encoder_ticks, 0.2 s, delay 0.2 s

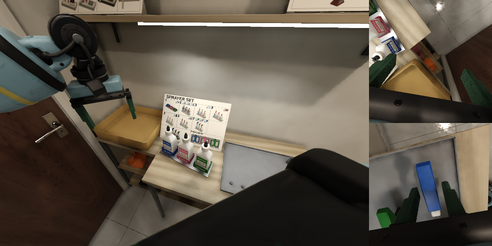R joints 61 120 -110 105 101 -33 -75, 41 -655 69, 0 0 -100, -77 64 0, 38. L joints 108 16 -72 84 -84 111 -110, 467 61 404, 0 0 -100, 0 100 0, 110. Torso joints 505. Base. Camera 109 -32 640, 71 -28 -65, -37 -93 0
2744,3418,795,3243,3202,1670,1189,38,3280,2235,1230,3001,1087,3307,791,110,505,0,0,2048

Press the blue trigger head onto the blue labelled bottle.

2746,3407,788,3235,3203,1675,1190,0,3280,2235,1230,3001,1087,3307,791,110,505,0,0,2048
